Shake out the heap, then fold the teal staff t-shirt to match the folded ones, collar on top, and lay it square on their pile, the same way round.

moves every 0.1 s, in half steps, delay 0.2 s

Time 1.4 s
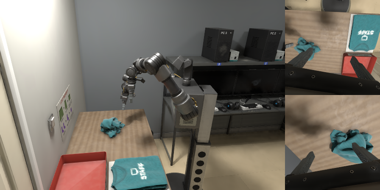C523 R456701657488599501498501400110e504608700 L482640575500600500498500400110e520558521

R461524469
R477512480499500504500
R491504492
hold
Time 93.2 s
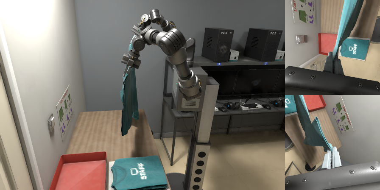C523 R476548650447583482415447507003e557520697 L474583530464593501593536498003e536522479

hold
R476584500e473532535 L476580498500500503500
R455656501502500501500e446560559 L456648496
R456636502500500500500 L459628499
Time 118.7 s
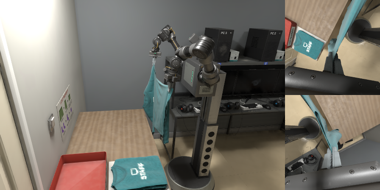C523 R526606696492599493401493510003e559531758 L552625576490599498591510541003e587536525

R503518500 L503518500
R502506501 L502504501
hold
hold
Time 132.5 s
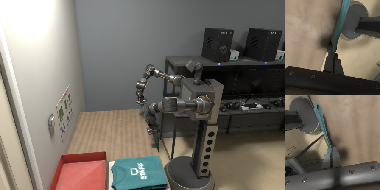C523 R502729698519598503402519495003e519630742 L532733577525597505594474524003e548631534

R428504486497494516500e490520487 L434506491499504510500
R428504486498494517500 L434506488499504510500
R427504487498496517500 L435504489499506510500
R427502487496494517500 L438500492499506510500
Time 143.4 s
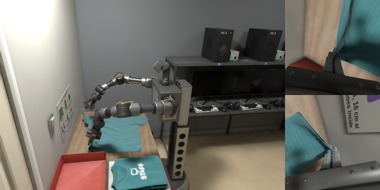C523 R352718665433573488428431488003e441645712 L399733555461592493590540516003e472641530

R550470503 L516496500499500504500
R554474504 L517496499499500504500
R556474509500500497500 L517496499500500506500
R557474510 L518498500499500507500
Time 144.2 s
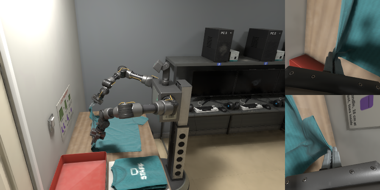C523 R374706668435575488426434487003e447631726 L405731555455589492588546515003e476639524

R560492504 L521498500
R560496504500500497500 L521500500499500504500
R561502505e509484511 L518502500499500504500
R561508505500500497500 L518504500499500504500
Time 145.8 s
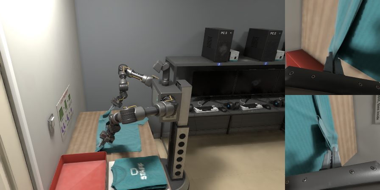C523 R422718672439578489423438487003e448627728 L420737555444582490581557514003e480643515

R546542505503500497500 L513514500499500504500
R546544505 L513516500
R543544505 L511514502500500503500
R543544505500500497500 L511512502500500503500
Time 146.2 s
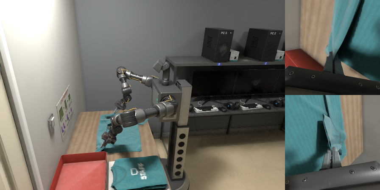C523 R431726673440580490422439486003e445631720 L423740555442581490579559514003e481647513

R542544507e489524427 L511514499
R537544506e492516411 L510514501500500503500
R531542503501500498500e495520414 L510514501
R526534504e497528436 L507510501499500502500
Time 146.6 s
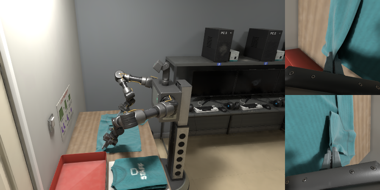C523 R440735674441580489421440486003e442638708 L425742555441580490579560514003e482650513

R519526503 L504506501499500502500
R510514503 L502502504
L502502501
hold
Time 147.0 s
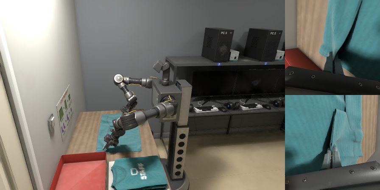C523 R445742675442581490420441486003e441643694 L426744556440579489578561514003e482652513

hold
R500500500
hold
R500502500500500500514 L500500500500500500514
R500506500500500500508 L500500500500500500508
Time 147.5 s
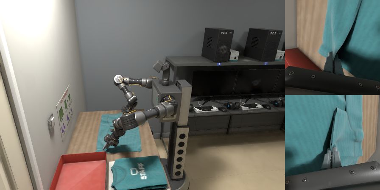C523 R445742675442581490421441486003e441643692 L426745556440579489578561514003e482652513

R501508498500500500519 L500498500500500500519
R501508498
L502496501
R500502500 L503496500
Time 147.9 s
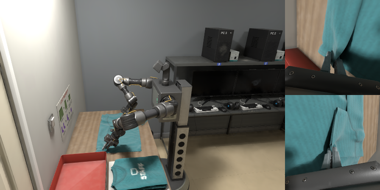C523 R445743675442581490421441486003e441645692 L426744556440579489578561514011e482652513

R504502501501500496519 L507494501
R519504503503500481500 L521492503
R530500505505500470508 L538486509501500496511
R536494507504500464500 L555476513502500486500
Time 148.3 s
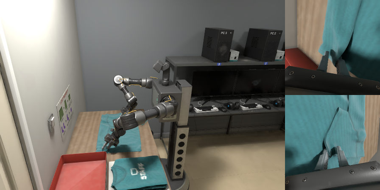C523 R446744675444582491419443486025e441645694 L427744556440579490578561514022e482651513

R540486506504500461511 L565466514505500476511
R537476503506500460500e516472582 L569454509506500468500
R530474502506498466500e515482566 L559452506504500471500
R516484503503498479500 L533468505502500483500
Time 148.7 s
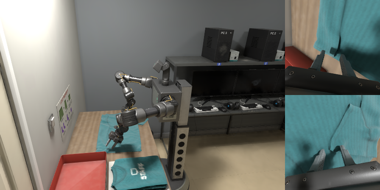C523 R453743676466594494407466484044e442641714 L439738558449586492584551515044e482646512

R506496502501500493500
L500500500
R500500497
hold
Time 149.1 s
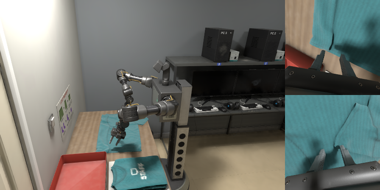C523 R456740677478597496404478483044e444639723 L445733559458591493589542515044e484638512

hold
hold
L500500503
hold
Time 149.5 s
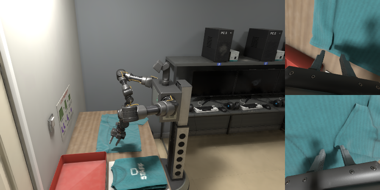C523 R456740676478597496404478483044e444639722 L445733559458591493589542515044e484638512

hold
hold
R500498500 L500496500
R500490500e500490503 L500488500e500484503
R500478500e500478503 L500476500e500470503
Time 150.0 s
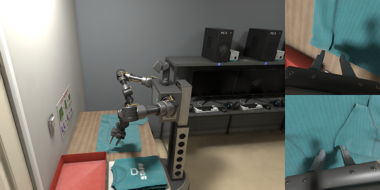C523 R456740676478597496404478483044e444639722 L445733559458591493589542515044e483638513

R502464501e500464503 L500464500e499462502
R502452501e502452501 L503454500e500454500
R500448500e502448501 L501448498e501452498
R500450500e502450501 L500450500e500452500
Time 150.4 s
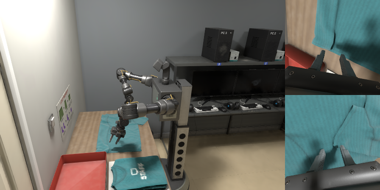C523 R456736676478597496404478483044e444635723 L445728559458591493589542515044e483633513

R500454500e502454501 L500454500e500454500
R500460500e500460500 L500460500e500460500
R500460500e500460500 L500460500e500460500
R500460500e500460500 L500460500e500460500
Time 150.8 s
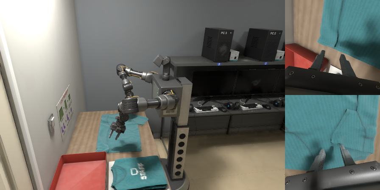C523 R456725676478597496404478483044e444624723 L445718559458591493589542515044e484623513

R500462500e500462500 L500462500e499462502
R500462500e500462500 L500462500e500462500
R500464500e500464500 L500464500e500464500
R500464500e500464500 L500464500e500464500
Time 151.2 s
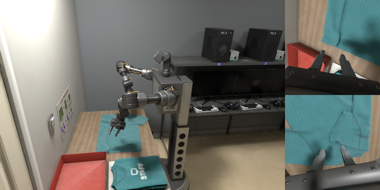C523 R456717676478597496404478483044e444616723 L445710559458591493589542515044e484614513

R500464500e499464502 L500464500e500466500
R500462500e499462502 L500462500e500462500
R500460500e500460500 L500460500e500460500
R500466500e500466500 L500466500e499464502
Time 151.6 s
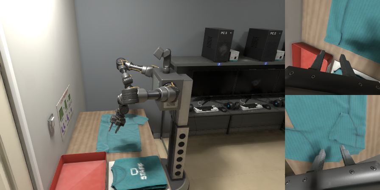C523 R456710676478597496404478483044e444609723 L445702559458591493589542515044e484607513

R500476500e497476500 L500476500e497474500
Re497490500
hold
hold
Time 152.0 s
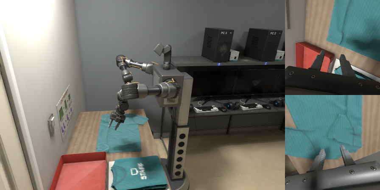C523 R456703676478597496404478483044e444602723 L445696559458591493589542515044e483600513

hold
hold
R503498500
R502494501 L502494501
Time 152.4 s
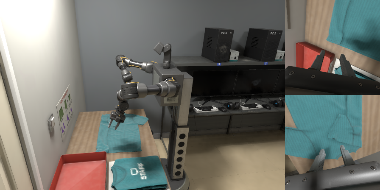C523 R455703676478597496404478483044e444602723 L445696559458591493589542515044e483600513

R500480500e502480501 L500480500e500480500
R500464500e502462501 L500462500e500464500
R500450500e502450501 L500448500e501452498
R503450500e502450501 L503450500e500452500
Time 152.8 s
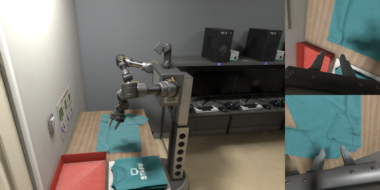C523 R456701676478597496404478483044e444600723 L445694559458591493589542515044e483598513

R503452500e502454501 L502454501e500454500
R500460500e500460500 L500462500e500460500
R497462500e500462500 L498462499e500462500
R497470500e497468500 L498468499e497466500
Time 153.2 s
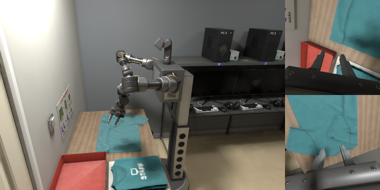C523 R456691676478597496404478483044e444590723 L445684559458591493589542515044e484588513

R500484500
hold
hold
hold
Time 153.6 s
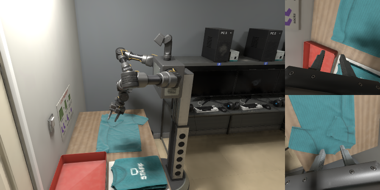C523 R455685676478597496404477483044e444584723 L445678559458591493589542515044e483582513

hold
L502498501
R504506501500498500500 L507506501501500498500
R507516504500494497500 L517518502501500496500
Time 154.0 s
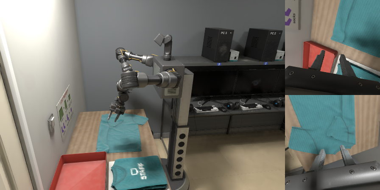C523 R455685676478597496404478483044e444584722 L445678559458591493589542515044e483582513

R513530509501488496504 L529534504501500493500
R519542514502484494500 L540548506501500490500
R526554519504480493500 L550560506502500489500
R530558520504478493497 L559564506503500487500
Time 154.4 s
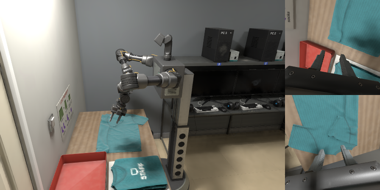C523 R458689677480598495405480477048e444588724 L449683559462592494591539516044e483585513

R537562521503476490500 L564568505502500486505
R540562521503476490508e512570535 L564568502502500486500
R541562522503476490500e518578537 L563570504502500486500e508568491
R544562525504476493500 L561568505503500484497e515576489
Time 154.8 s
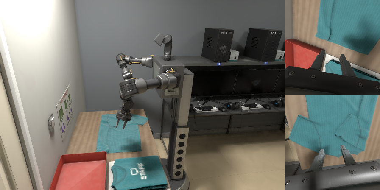C523 R464702682487599495409487462045e445600729 L461697560471595495594530516046e482595513

R547562525504476493500 L563570507503500484500e512570492
R551562523504474493500 L563568507503500487500e511560496
R556558524502474494500e529566528 L562566508502500489500e508558499
R562554527501474496500e540574537 L563560509502500489500e510554503
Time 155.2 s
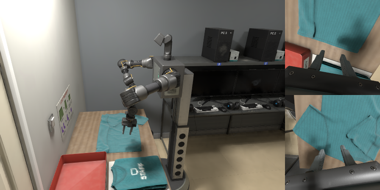C523 R473715687494600497416493446046e449615735 L474711562481598497597519517046e484609511

R569548528500476497500e541572535 L563554509502500489500e520554499
R572546527501476498500 L562550508503500490500e532564491
R573546526501476498500 L557554504503500490500e535562490
R571550524501476498500 L553562503502500489500e530560496
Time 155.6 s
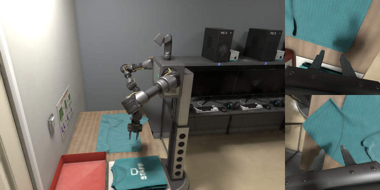C523 R487726692498600497427496432046e456629742 L487723563489599498598511517046e486621512

R558558521501478498500 L543568502501500490500e524554502
R541566517500480500500 L530570505501500493500e522550505
R522562511498488499500 L517562504501500496500e519542506
R510550506 L511552502e515534505
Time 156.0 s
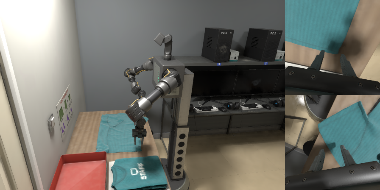C523 R500737697499600498440498420046e465641747 L497737564497600499598504517046e492633511

R504530501 L504532498
R501512498 L501516498
hold
hold
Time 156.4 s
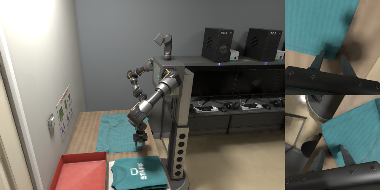C523 R502747698500600498443498418046e471648751 L498746564498600500599502517046e495641512

R500500500
hold
R500502500 L501500498
L501502498
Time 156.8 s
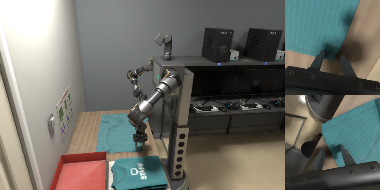C523 R502747698500600498442498418046e472648751 L498746565498600500598502517046e495641512

R500504500 L500504500
R500504500 L500504500
R500504500 L500504500
R500504500 L500504500
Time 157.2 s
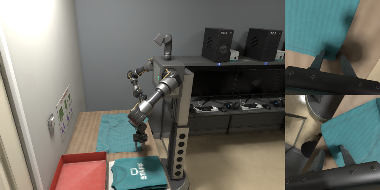C523 R502747698500600498442498418046e472648751 L498747564498600500598502517046e495641512

R501504498 L500504500
R501504498 L500504500
R500504500 L500504500
R500504500 L500504500
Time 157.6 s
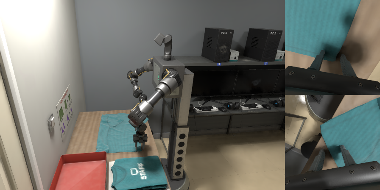C523 R502748698500600498442498418046e472648751 L498748564498600500598502517046e496642512

R500504500 L500504500
R500504500 L500504500
R500504500 L500504500
L500504500
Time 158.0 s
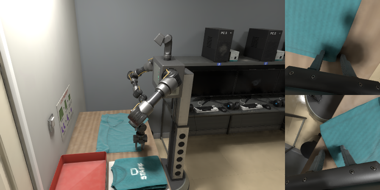C523 R502749698499600498442498418046e472649751 L498749564498600500598502517046e496642513

R500504500 L500504500
R500504500500500500495 L500504500500500500495
R498504499 L497504500
R498504496500500500493 L496504499500500500489
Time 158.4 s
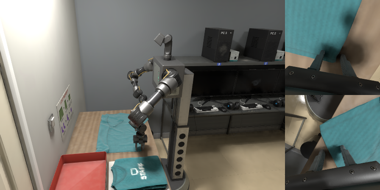C523 R502749698499600497442498418045e473649751 L498749564498600500598502517046e496643513

R498502496 L496504499
R498504496501500498494 L496504499501500498492
R497504495
R498502496500500500492 L496504499500500500494
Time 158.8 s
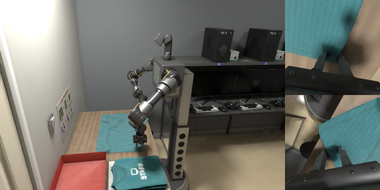C523 R501749697499600497442497418030e472649751 L498749564497600500598503517029e496643513

R497502497 L494504498
R498504499501500498495 L496502499500500497495
R497504497 L494504498
R497504497501498498494 L494504498500500500494
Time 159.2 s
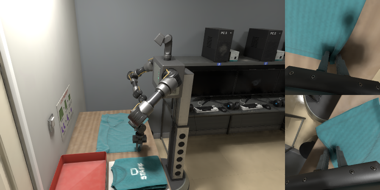C523 R501749696499600497442497418017e472649750 L497749564497600500599503517017e496642513

R497504495 L494504498
R497504497502500501496 L496504499500500500496
R495504496 L494502498
R495502496 L494504498
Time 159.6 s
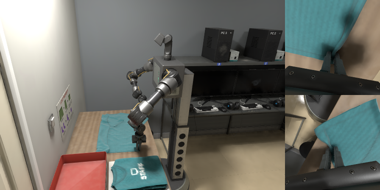C523 R500749695499600497443497418006e471649748 L496749564497600500599503517006e495642513

R495504496 L494504498
R497504495 L493504499500500500495
hold
hold
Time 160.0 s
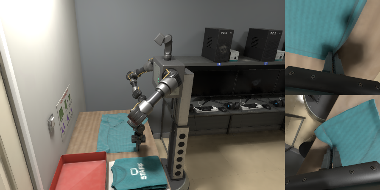C523 R500749695499600498443497418004e470650747 L495749564498600500599502517003e495642513

hold
L498502499
hold
L498504499
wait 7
R497502500
R496494499500504500500 L500500500
R493482499501506498500 L498494499
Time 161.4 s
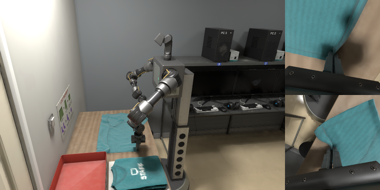C523 R500749694499600498443497418004e470650747 L494749564498600500599502517003e495641513

R489470498501510498495 L498488499500500497500
R487460497501514498500 L498484499
R484454497501518498500 L496480499
R481450497501520498500 L493478499501498498500
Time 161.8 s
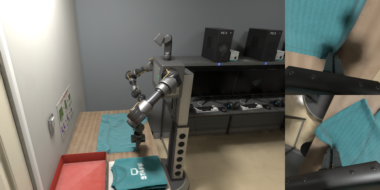C523 R498745694499600498438498421004e468648746 L494747563499600500599501517003e495641513

R479450497501520498500 L493478499500498497500
R474452496503520500500 L493480499
R471454494503522500500 L490480499500500497500
R468456494501524498500 L491482498500500494500
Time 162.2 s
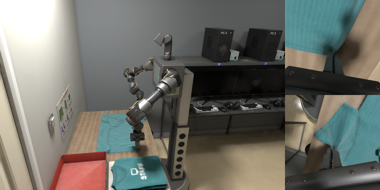C523 R494734693500600499428499431003e463642745 L493743563500600500598500517003e493638512

R467460495501524498500 L493484499501500493500
R464462496501524498500 L490482499501500493500
R461464493500524500500 L487482500501500493500
R460464492500522500500 L486484498501500493500
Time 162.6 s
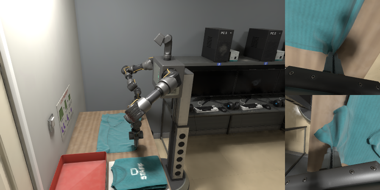C523 R487726692501600500417500444003e458634742 L491739563503600501598497518003e491634512

R457466492500522500500e483454496 L486486498501500493500
R454470492500522500500 L486486498501500493500
R453474494500524500500 L486488498502500494500
R451478495500524500500 L484490497502500494500
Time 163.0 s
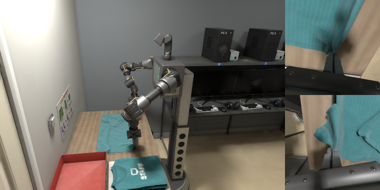C523 R479718691501600499409500458003e454625741 L488736563508600501598492518003e489631512

R447484494500526500500 L484492497501500493500
R446488493500526500500 L484494497501500493500
R447494491500526497500 L481498497502500491500
R451500489500524494500 L483500498501500490500
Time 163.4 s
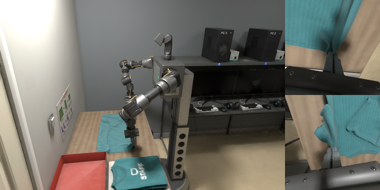C523 R468714689501600499403500475003e453619742 L485734562513599502598487517003e488629513

R451504489500524494500 L483502498501500490500
R451506489500526494500 L484502497501500490500
R450508491500526494500 L484504497502500489500
R453512491500526494500 L484504497503500490500
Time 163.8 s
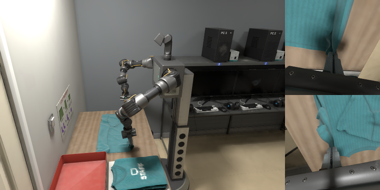C523 R458714687504600499400504492003e452616742 L481734562519598503597480517003e486628515

R451516492500526494500 L484506497502500491500
R450518494500526494500 L483506498501500490500
R450520494498524493500 L483508498501500490500
R454522492498524493500 L483508498501500490500
